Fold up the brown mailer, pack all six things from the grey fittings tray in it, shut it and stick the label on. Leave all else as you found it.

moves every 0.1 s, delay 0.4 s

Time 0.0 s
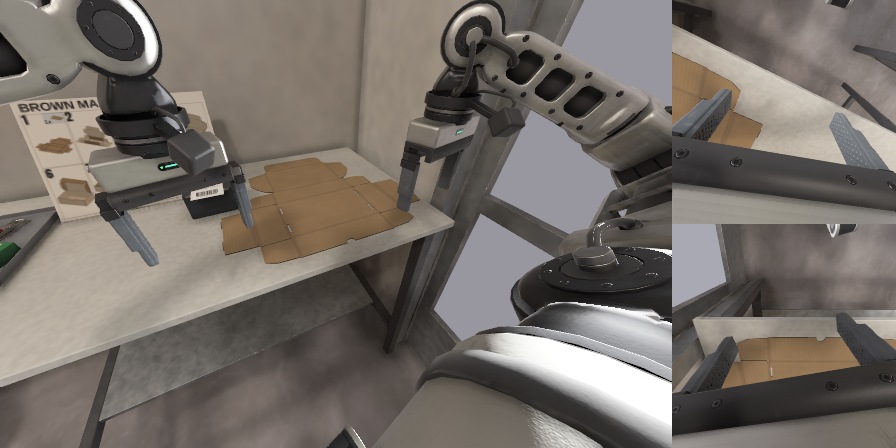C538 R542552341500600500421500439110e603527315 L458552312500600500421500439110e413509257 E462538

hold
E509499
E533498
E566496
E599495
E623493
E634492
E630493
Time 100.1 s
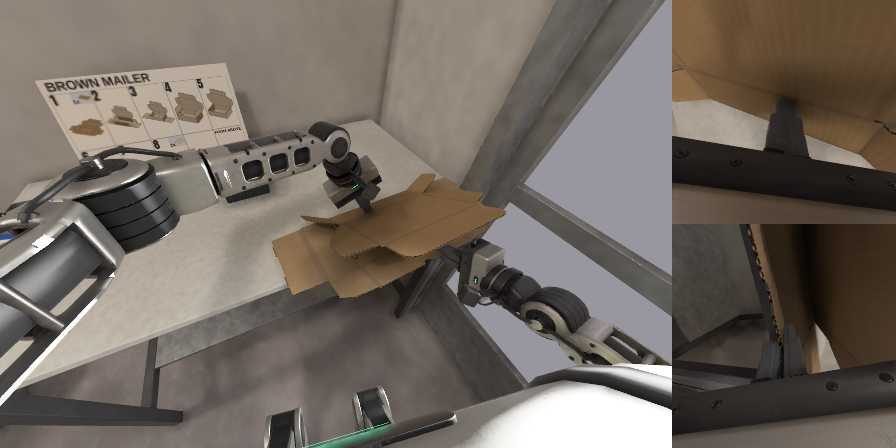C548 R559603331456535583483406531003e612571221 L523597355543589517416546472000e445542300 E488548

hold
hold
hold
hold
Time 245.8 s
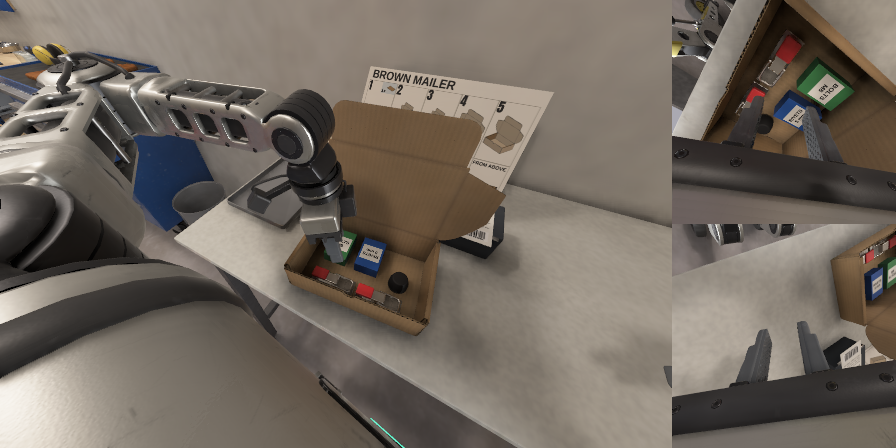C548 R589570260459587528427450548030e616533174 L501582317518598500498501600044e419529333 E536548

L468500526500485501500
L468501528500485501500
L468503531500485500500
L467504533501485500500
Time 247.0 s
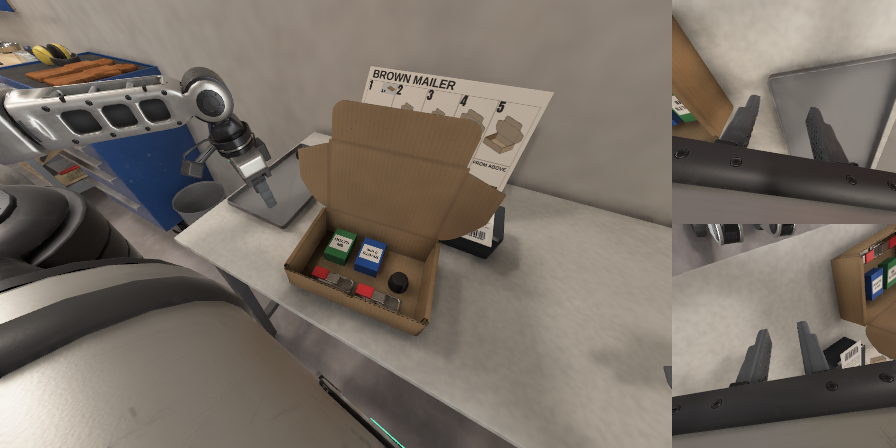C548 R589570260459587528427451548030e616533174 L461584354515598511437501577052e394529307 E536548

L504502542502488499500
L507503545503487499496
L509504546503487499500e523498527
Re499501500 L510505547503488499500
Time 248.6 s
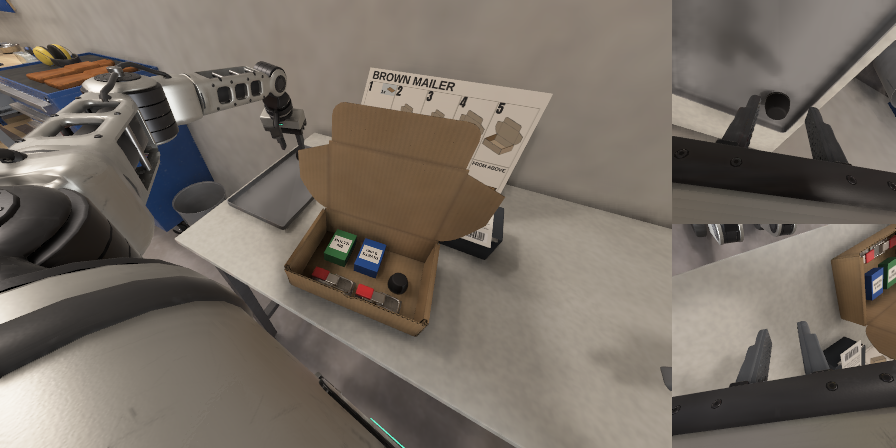C548 R589571260459587528427451548030e616534174 L471593421508595531403501523050e436534340 E536548

L501513506
L501513504
L500510504
L500508502
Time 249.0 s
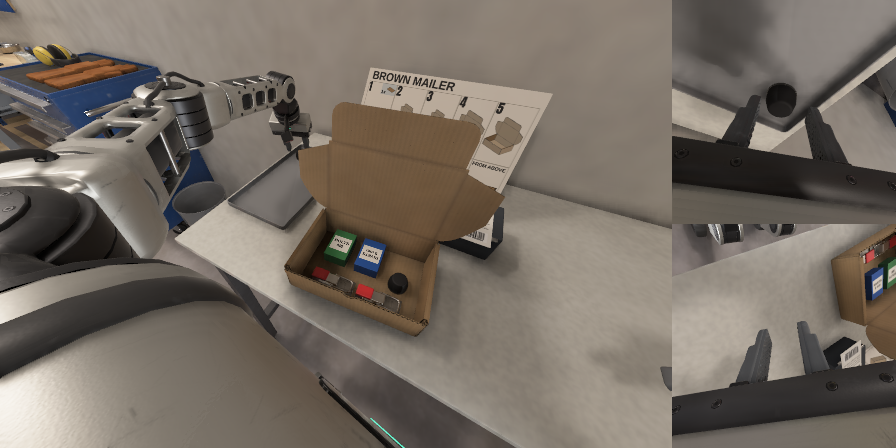C548 R589571260459587528427451548030e616534174 L473600427506594533401500517050e445538343 E536548

L500504501
hold
hold
hold
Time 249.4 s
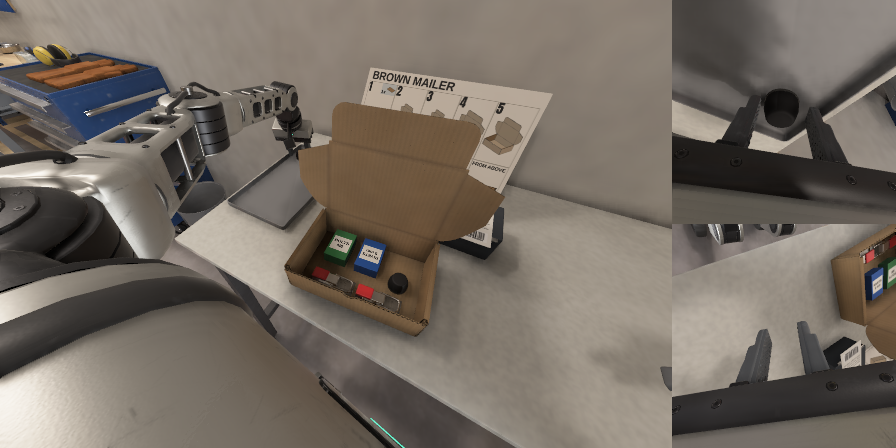C548 R589571260459587528427451548030e616534174 L473605429506594533401500517050e449540343 E536548

L500500500500500500460
L500500500500500500460
L500500500500500500460
hold
hold
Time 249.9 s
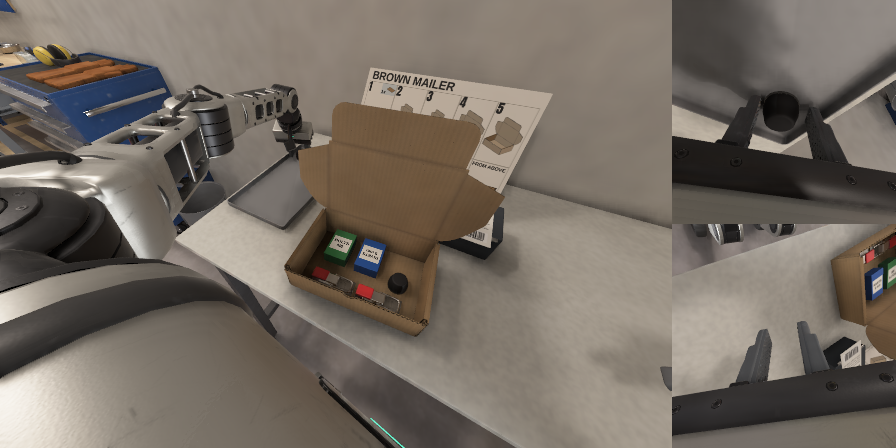C548 R589571260459587528427451548030e616534174 L473605429506594533401500517050e450540343 E536548

hold
L499495499
L499489498
L499483497
L499482495500501500500e486487499
L498484493
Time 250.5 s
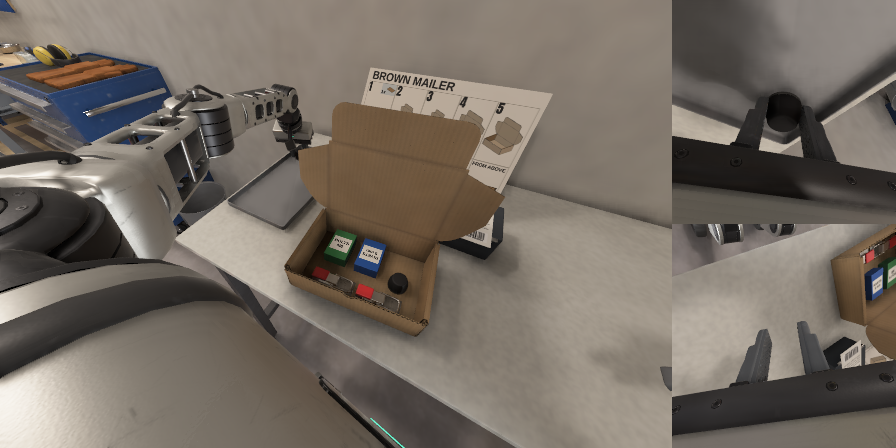C548 R589571260459587528427451548030e616534174 L473605429506594533401500517035e449540343 E536548

L497487491500501500500
L496489486499502500500
L495490480499503500500
L492492472498504500500
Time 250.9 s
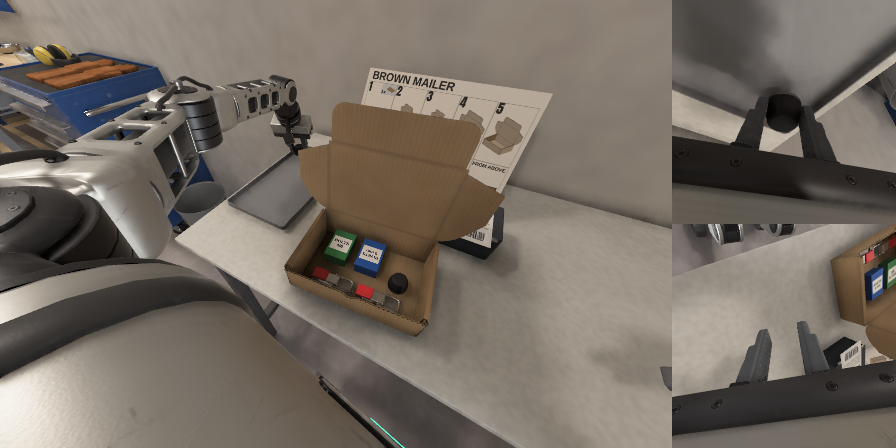C548 R589571260459587528427451548030e616534174 L473598428506594534402500518035e443536342 E536548

L489493466497504501500
L488493461497505501500
L488493456497505501500
L487493451496505500500
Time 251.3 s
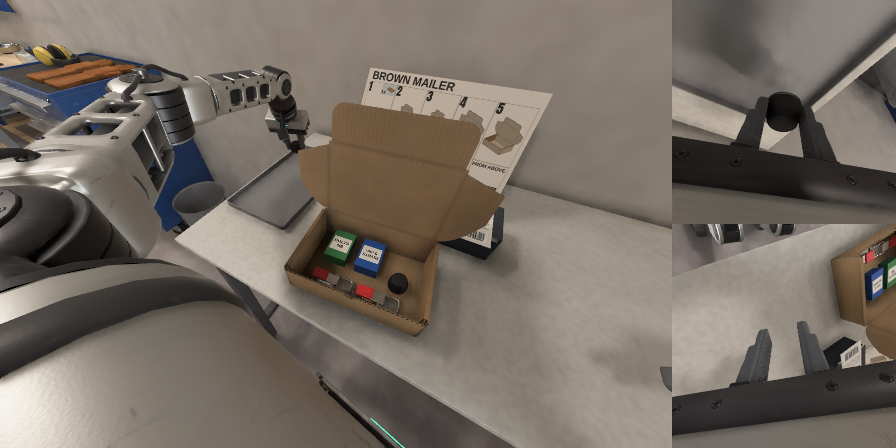C548 R589571260459587528427451548030e616534174 L471594421507594533402500521035e431533339 E536548

L487492449496506501500
L487493447495506501500
L488494446495506501500
L491495448495506501500
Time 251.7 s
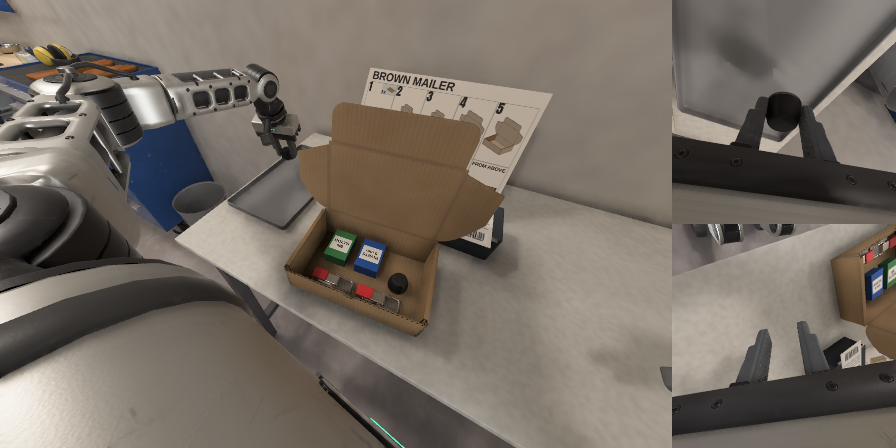C548 R589571260459587528427450548030e616534174 L465591403508595529404499528035e415531330 E536548

L494495451496505501500
L497495454496504501500
L500495457496504501500
L503496463496504501500e491501486
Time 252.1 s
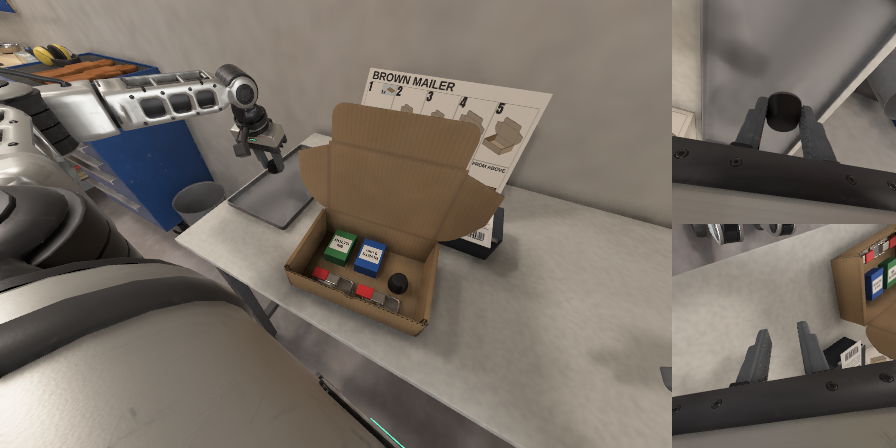C548 R589571260459587528427451548030e616534174 L460588381508597523407500536035e402530318 E536548

L506497469497503501500
L512497472497502501500
L518496473497502501500
L526496471498502501500
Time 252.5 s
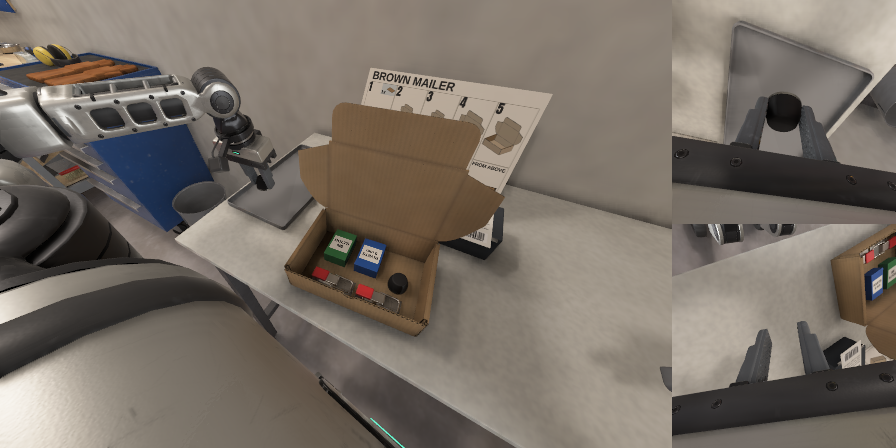C548 R589571260459587528427451548030e616535174 L459586362508598517409500542035e396530309 E536548

L531495469498501501500
L534496469498501501500
L535497471
Re501500500 L535499473498501500500e526497529
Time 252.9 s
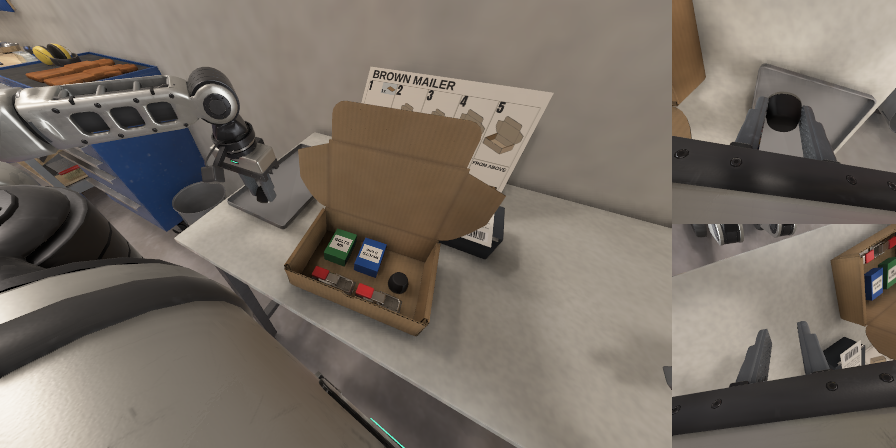C548 R589570260459587528427451548030e616534174 L465584349507599514411500545035e397529311 E536548

L536499476
L538499481500500500500
L540500484501499499500
L542500487502499498500e546497528
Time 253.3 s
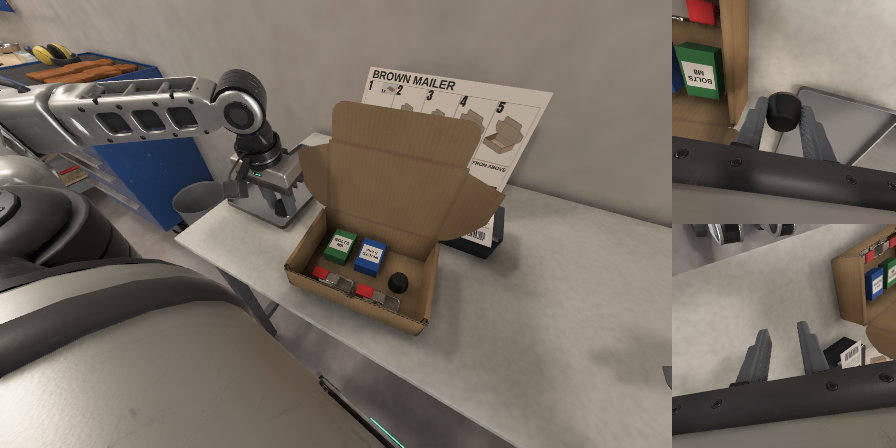C548 R589571260459587528427451548030e616534174 L479582336506599512411500546035e406529322 E536548

L544500489503499498500
L545500491504498498500
L546500492505498498500
L544500492505498497500e551498513
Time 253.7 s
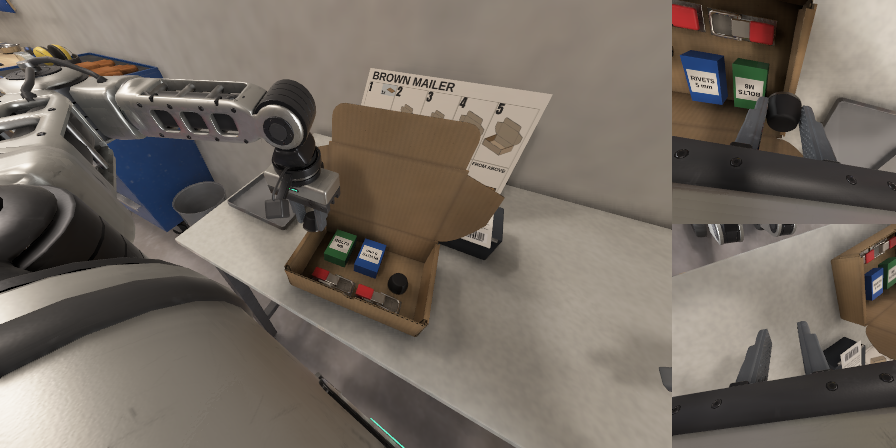C548 R589571260459587528427451548030e616535174 L495583328506599512411500545035e424529335 E536548

L541501492505498497500
L536502494504498497500
L531503495504498498500
L524502496504499498500
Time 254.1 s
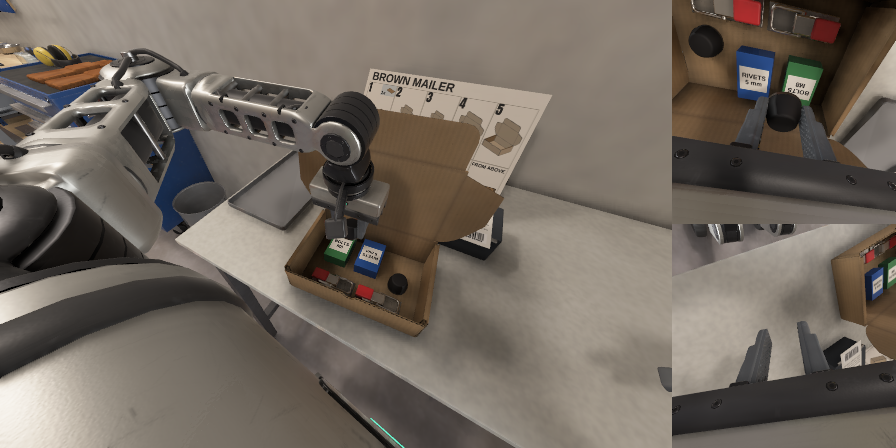C548 R589572260459587528427451548030e616535174 L515584324508598518410499543035e447529343 E536548

L518503496504500498500
L514508497503500498500e516502499
L512514497503500498500
L510518498
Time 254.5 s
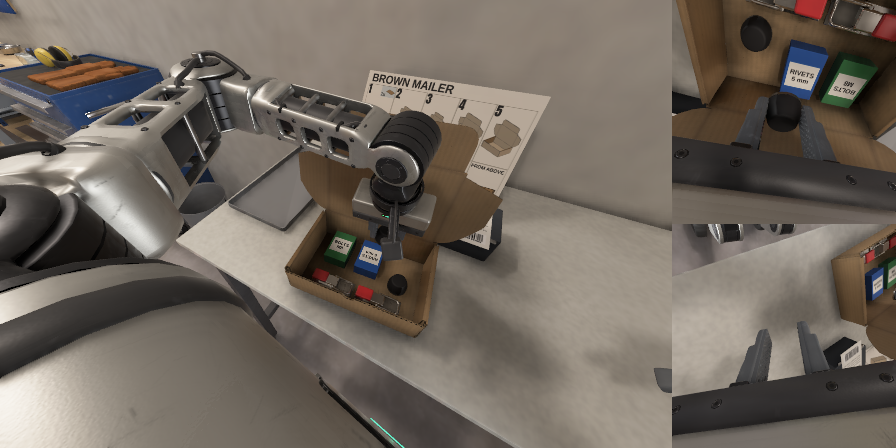C548 R589573260459587528427451548030e616535174 L529585321511596525408500540035e462530344 E536548

L508522497502500499500
L505523498502500499500
L503521499
L501518500
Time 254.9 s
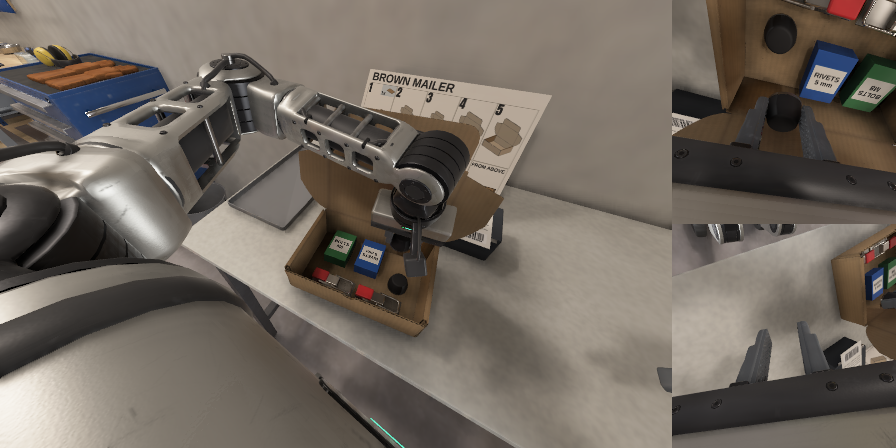C548 R589572260459587528427451548030e616535174 L535589320513595529408500540035e469532344 E536548

L501516501
L501515501e502505499
L501514500
L501511500
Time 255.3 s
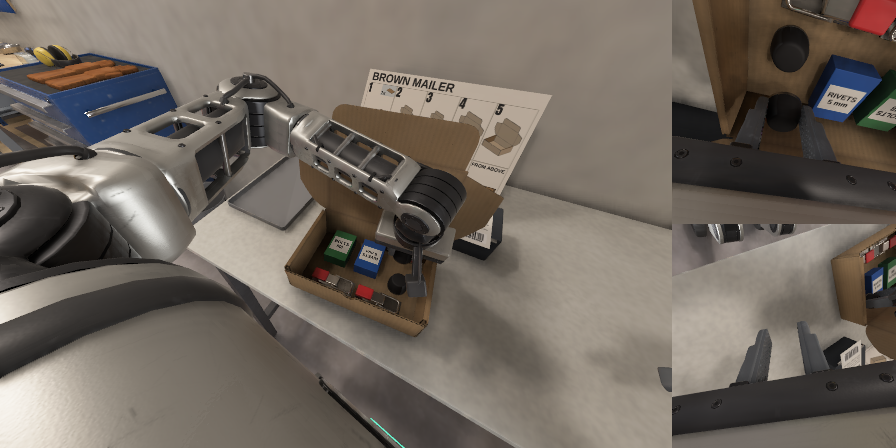C548 R589572260459587528427451548030e616535174 L537598319514594531408500540035e471537343 E536548

L499509500
hold
hold
hold
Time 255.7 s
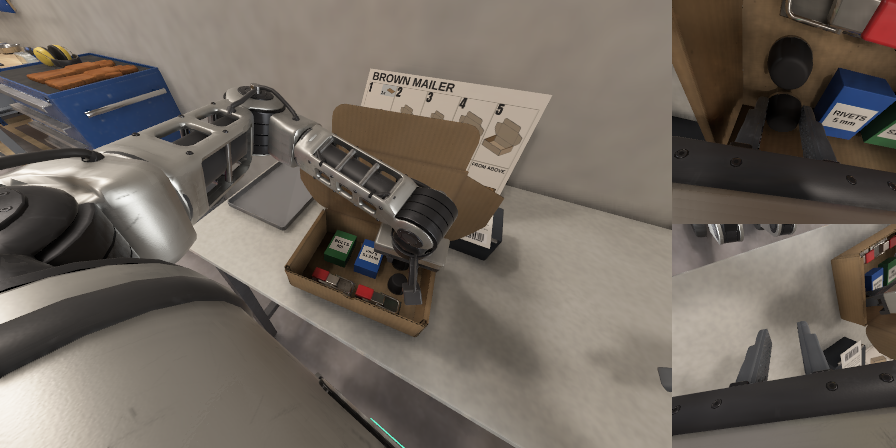C548 R589572260459587528427451548030e616535174 L538604320514594531408500540035e472540343 E536548

L500500500500500500514
L500500500500500500510
hold
hold
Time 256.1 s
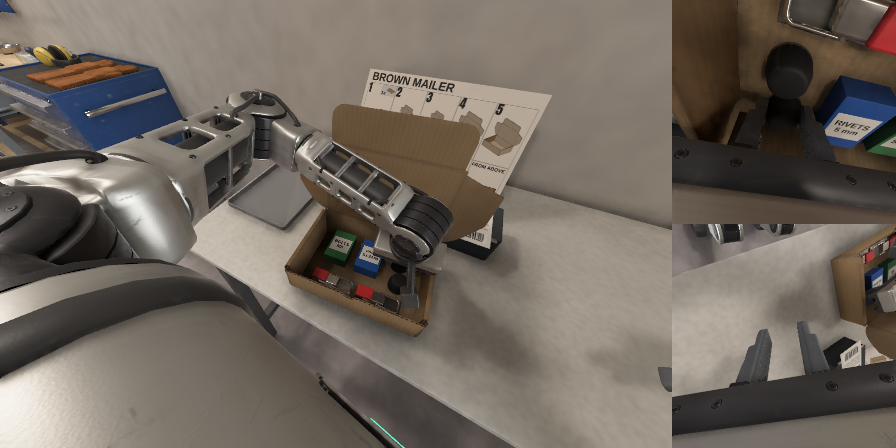C548 R589572260459587528427451548030e616535174 L538606320514594531408500540035e472540342 E536548

hold
hold
L500495500
L500489499
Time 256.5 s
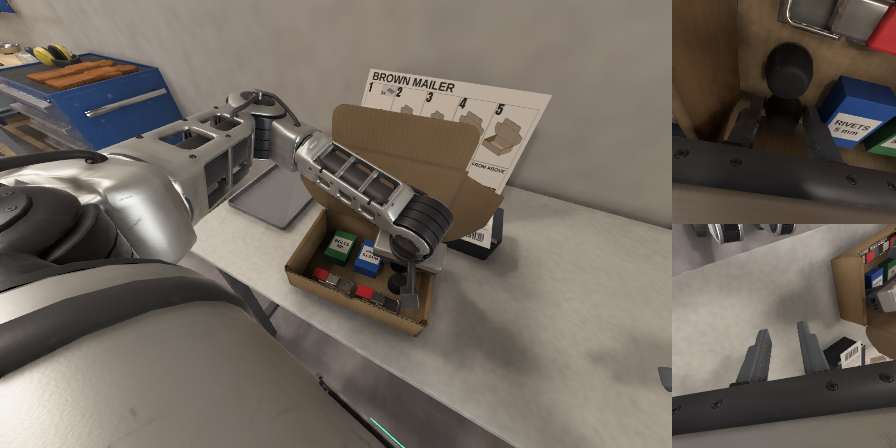C548 R589572260459587528427451548030e616535174 L538606320514594531408500540045e472540342 E536548

L499484499499500501500
L498481498498500501500
L497478497497500501500
L496476497497500501497
L494477497496499501500e493486502
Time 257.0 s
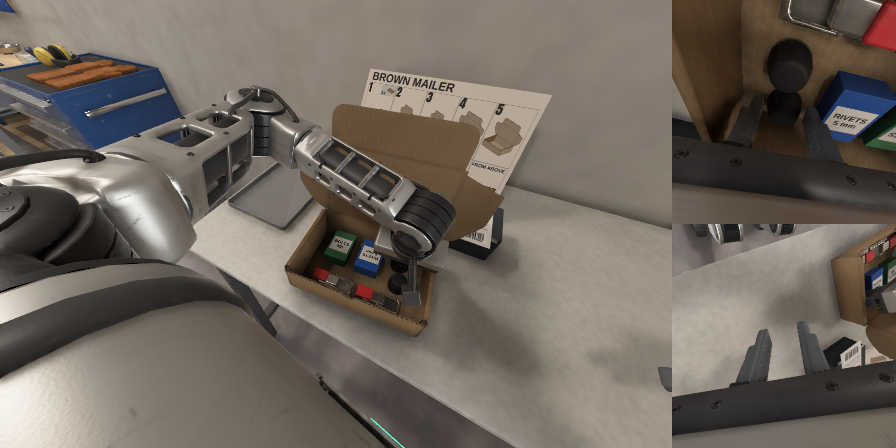C548 R589572260459587528427451548030e616535174 L537602319513594531408500540045e471538343 E536548

L490478498495499501496
L482478498492497500500
L475478499490495499496
L471481500489494498500
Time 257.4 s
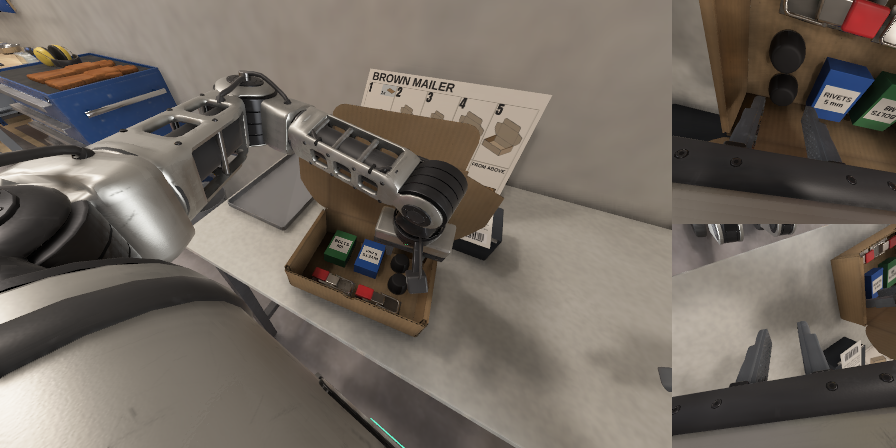C548 R589572260459587528427451548030e616535174 L536592318512596526408501540042e469533344 E536548

L470483501489494497497
L470486502489493496500
L469488503490492495496
L466489504491491494500
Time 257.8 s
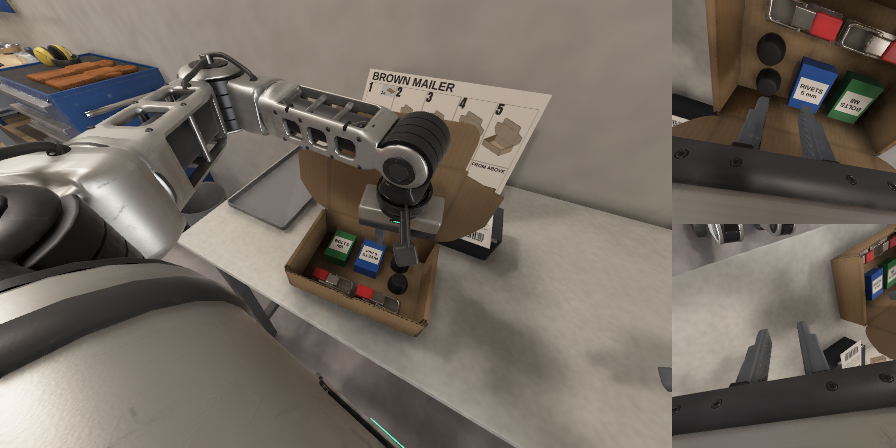C548 R589572260459587528427450548030e616535174 L526583318512598514406507533034e456530344 E536548

L464490505490490492497
L462491505490489492500
L462491505490488492497
L464492505491488491500
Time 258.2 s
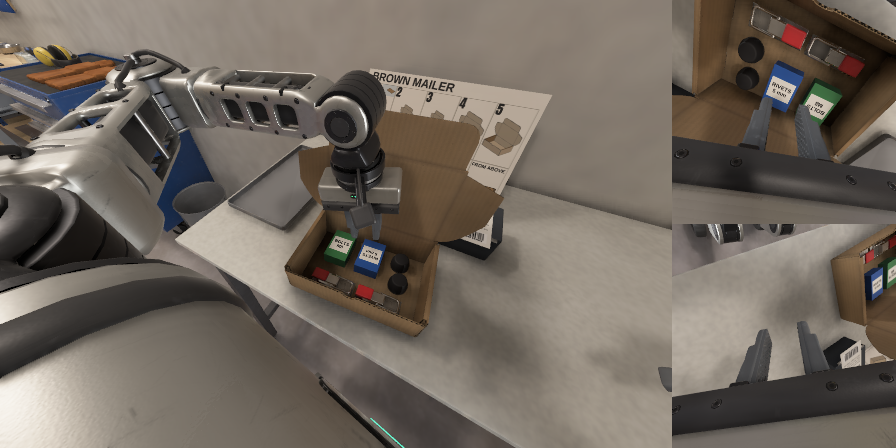C548 R589572260459587528427450548030e616535174 L512577319519598501404519521027e433530340 E536548

L466493506491488491496
L469494505492490492500
L474494505493491494497e472501461
Re500500500 L480496503495493495500
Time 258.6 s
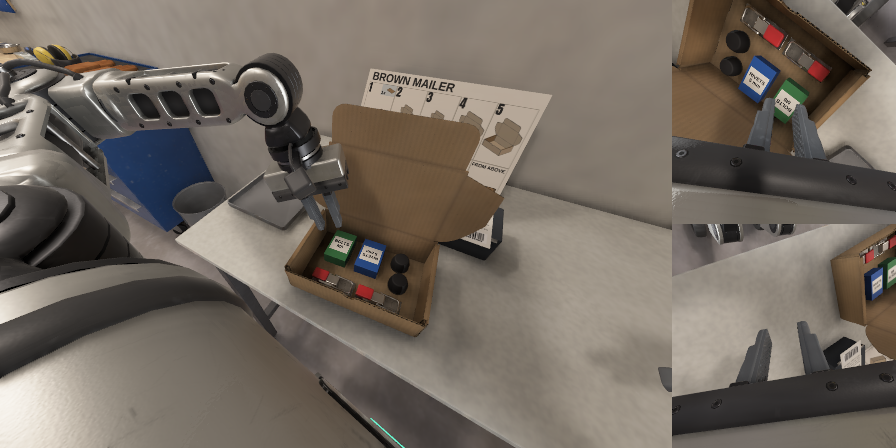C548 R589572260459587528427450548030e616535174 L497574321533594491406533500021e407529323 E536548

L486498503496494496500e488502478
L492499502
hold
L500500500
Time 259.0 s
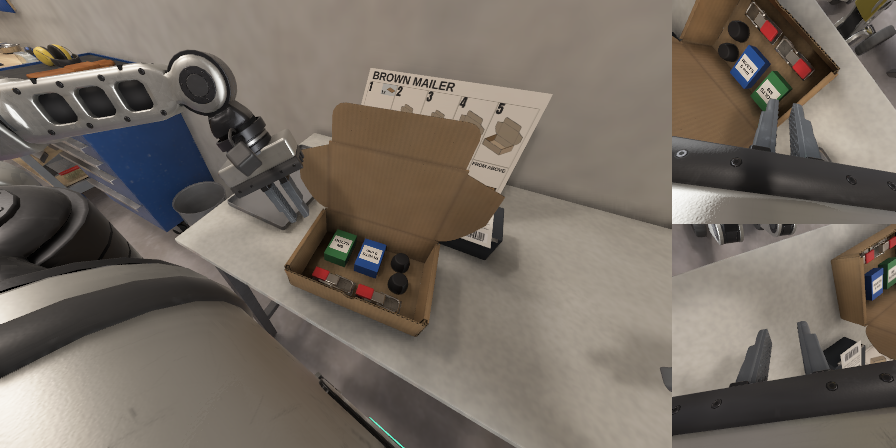C548 R589571260459587527427451548030e616535174 L485571323544589487410542484014e394528306 E536548

hold
hold
hold
L501500501
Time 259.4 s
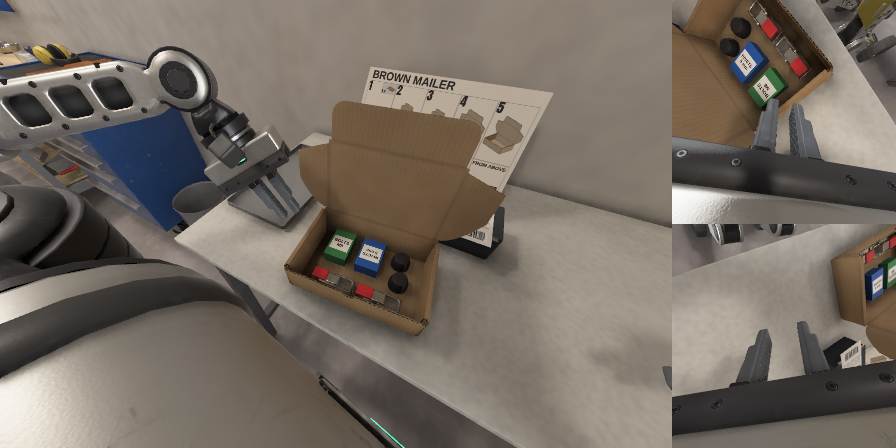C548 R589571260459587528427451548030e616535174 L483570324546588487412543481014e392528303 E536548

R501500501 L502500502 B498500501
R503500503e501497502 L503500504 B496500503
R504500504 L504500505 B494500505
R505500505500501500500 L506500507500501500500 B492500505
R507500505 L509501508 B490500506
R509500506500501500500 L511500509500501500500 B488500507
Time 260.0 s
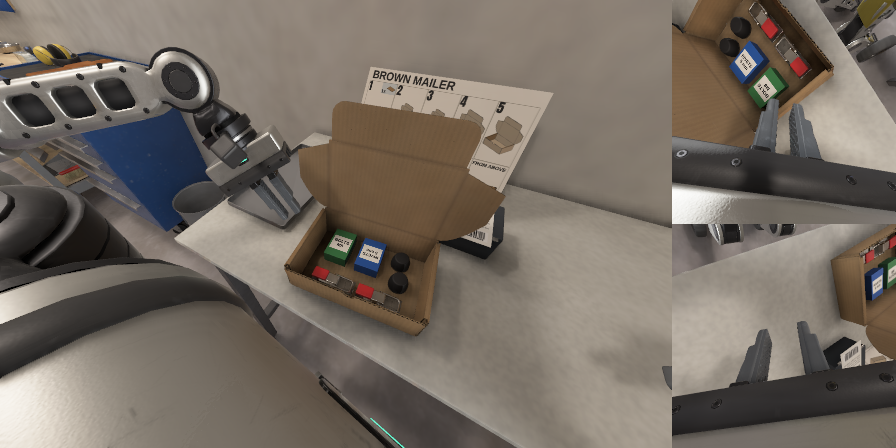C548 R589571261459587527427451548030e616535174 L484570324545588487412543481014e392528304 E536548

R509500506500501500500 L512500511500501500500 B487500509
R510500507500502500500 L512499512500502500500 B486500509
R510500507 L514500513 B485500510
R511500506500502499500 L516500513500502500500 B484500510
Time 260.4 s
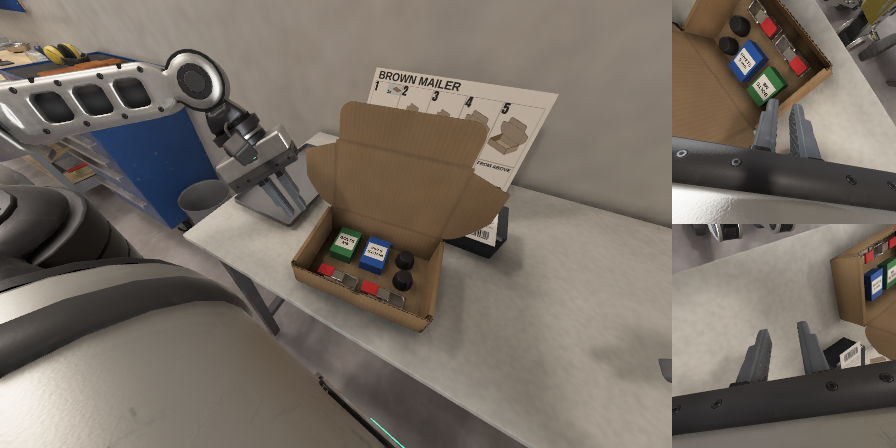C548 R592571263459587528428450548030e617536176 L487571327545588486411543482014e395529309 E536548

R512500506 L516500513 B484500511
R512500506500502500500 L516500513501502500500 B484500511
R512500506500502500500 L517500513501502500500 B484499510
R512500505500502500500 L517500512500502500500 B485499510
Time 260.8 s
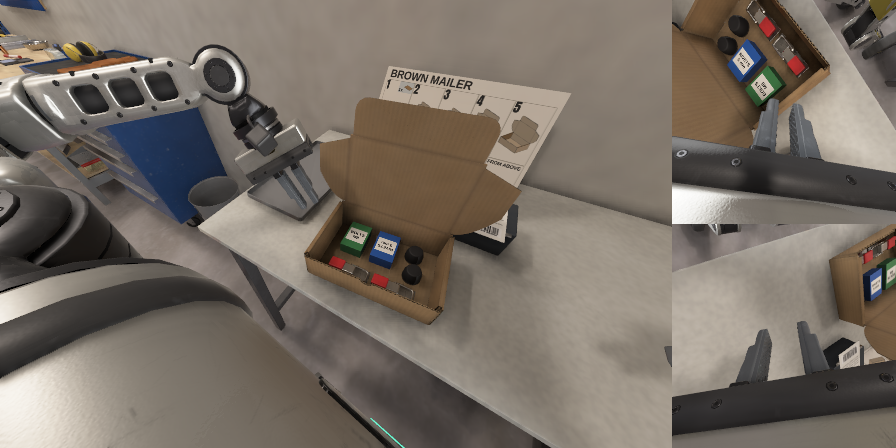C548 R596572265460587529429450550030e618537179 L493571333545588485411542484014e401529316 E536548

R512500504500502500500 L517500511500502500500 B485500510
R511500504500502500500 L515500511 B486500509
R509500503500502500500 L514500510500502500500 B487500508
R509500502501502500500 L514500509 B489500507
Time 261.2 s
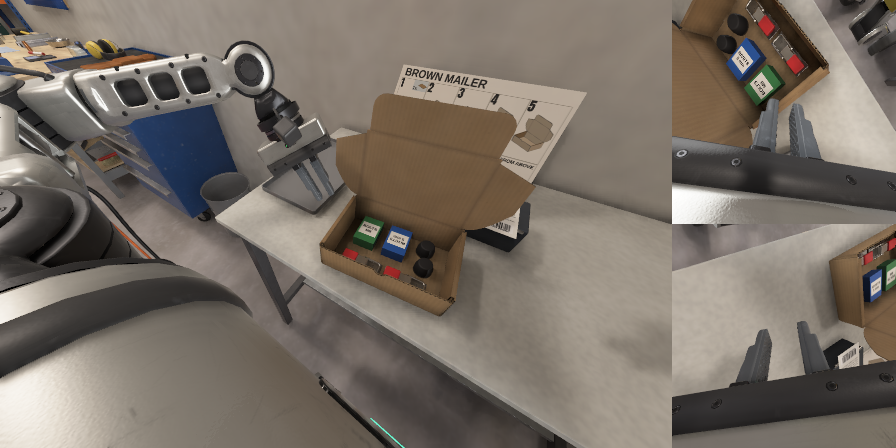C548 R601571268461587530430451552030e619538181 L500571338544588484410542487014e408530324 E536548

R508500502500502500500 L513500507500502500500 B491500506
R507500501500502500500 L510500506e508498507 B493500505
R505500500 L508500504 B494500504
R504500498500501500500 L506500502500501500500
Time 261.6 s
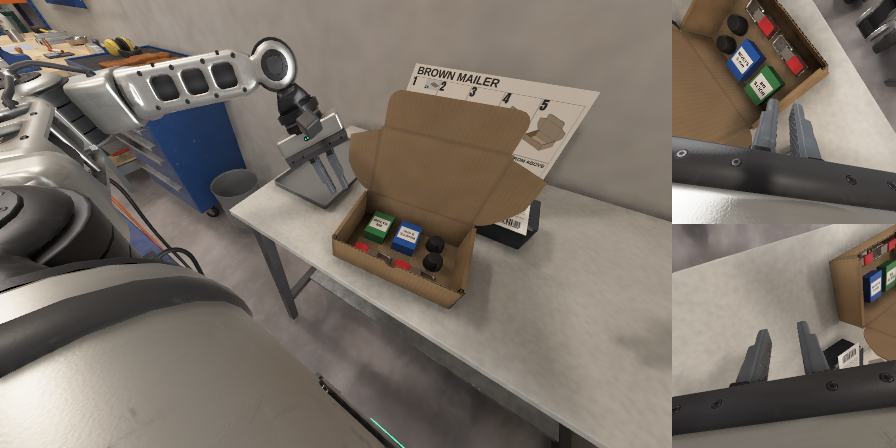C548 R606571269461587531432451554030e619538182 L507571342543588482410542489014e415531330 E536548

R502500498 L504500501 B498500501
R502501498500501500500 L503500500
L502500500
R500500498 L502500499
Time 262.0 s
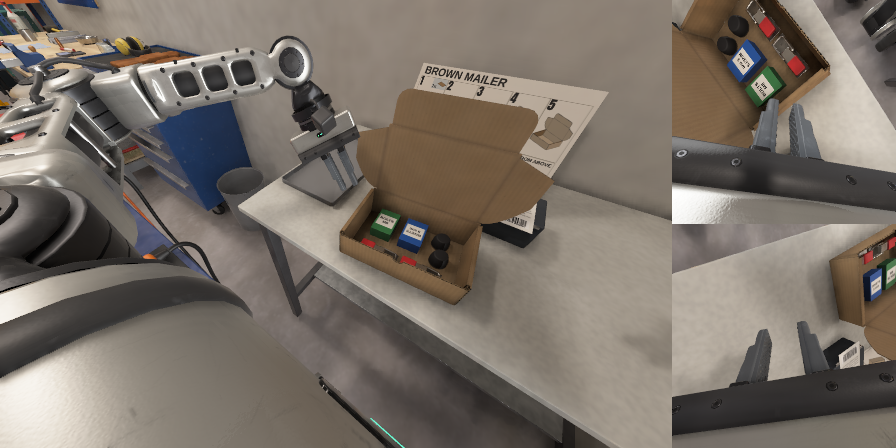C548 R609572270462587532433450555030e619538182 L511571344543588481410542491014e419531333 E536548

L501500500
hold
hold
R498498505498502502500 L498498503497498500500
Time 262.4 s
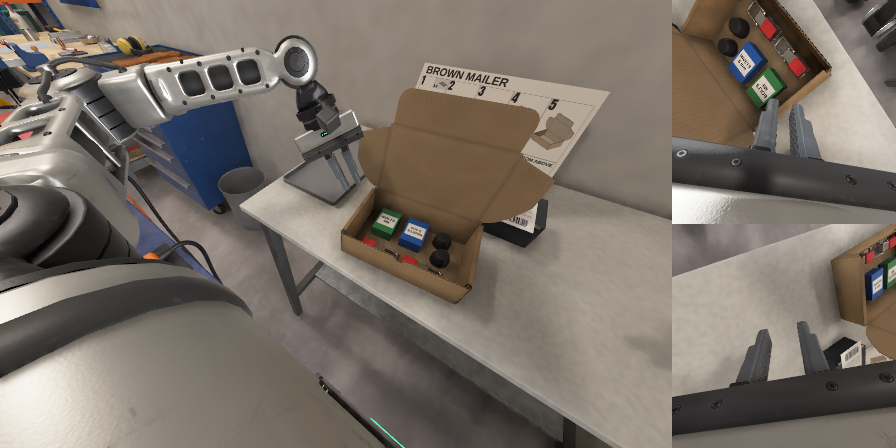C548 R609572269462587532434450556030e619538181 L512571345543588481410542491014e420531333 E536548

R497495510497505504500 L496496506494496499500
R496492514496507506500 L494495510491495498500
R496490517495508507500 L492493512489494498500
R495489521493509508500 L492492515487492498500
